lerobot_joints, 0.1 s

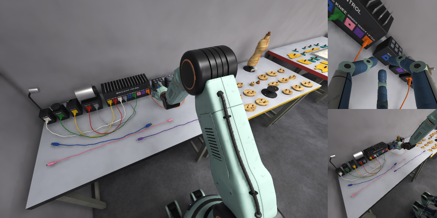R joints 2 36 107 -1 -37 72, 685 -25 122, 91 -3 -42, 11 -95 29, 25, tips 0 -19 147, 20 11 147, -17 9 147. Torso joints 255. Base. Camera 47 181 681, 62 -24 -75, -37 -93 0
{"j1.pos": 2.1, "j2.pos": 36.3, "j3.pos": 106.6, "j4.pos": -1.0, "j5.pos": -36.7, "j6.pos": 72.2, "grip.pos": 17, "thumb_x.pos": 0.0, "thumb_y.pos": -19.3, "thumb_z.pos": 146.6, "index_x.pos": 19.7, "index_y.pos": 10.8, "index_z.pos": 147.1, "middle_x.pos": -16.6, "middle_y.pos": 9.4, "middle_z.pos": 147.1, "t1.pos": 254.9, "forward.pos": 0.0, "left.pos": 0.0, "turn_left.pos": 0.0}

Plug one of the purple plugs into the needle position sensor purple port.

{"j1.pos": 4.0, "j2.pos": 32.8, "j3.pos": 107.8, "j4.pos": 0.2, "j5.pos": -29.4, "j6.pos": 76.8, "grip.pos": 17, "thumb_x.pos": 0.0, "thumb_y.pos": -19.3, "thumb_z.pos": 146.7, "index_x.pos": 19.6, "index_y.pos": 10.9, "index_z.pos": 147.1, "middle_x.pos": -16.8, "middle_y.pos": 9.2, "middle_z.pos": 147.6, "t1.pos": 254.9, "forward.pos": 0.0, "left.pos": 0.0, "turn_left.pos": 0.0}
